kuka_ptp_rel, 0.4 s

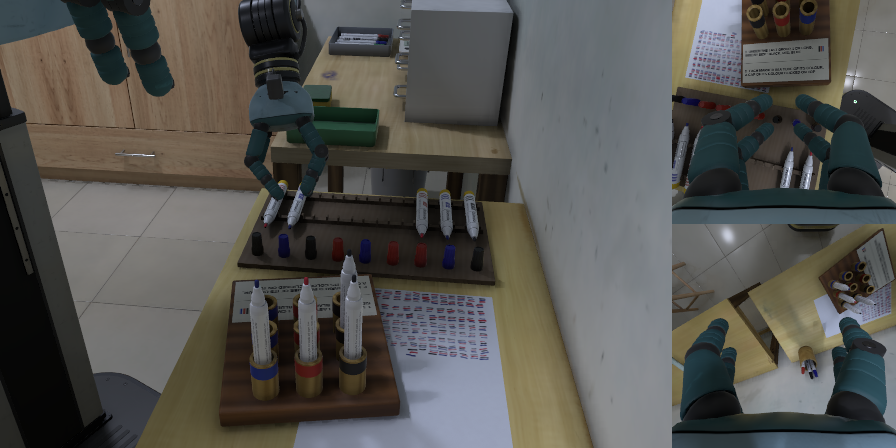R joints 92 36 -66 77 86 -115 -50, 535 -220 1138, 0 0 -100, 0 100 0, 112, tips 19 -66 131, 19 66 131, -19 66 131, -19 -66 131. L joints 41 80 -76 136 46 -40 102, 382 186 870, 40 -38 -83, -79 -60 -11, 23, tips 19 19 131, 19 -20 131, -19 -20 131, -19 19 131. Torso joints 722. Base. Camera 822 -383 1241, -47 72 -51, 84 55 0

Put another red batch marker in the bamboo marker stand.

L: PTP_REL {A1 0.85, A2 0.06, A3 -1.13, A4 1.52, A5 6.69, A6 -20.08, A7 -7.88}
L: GRIP(22.7)
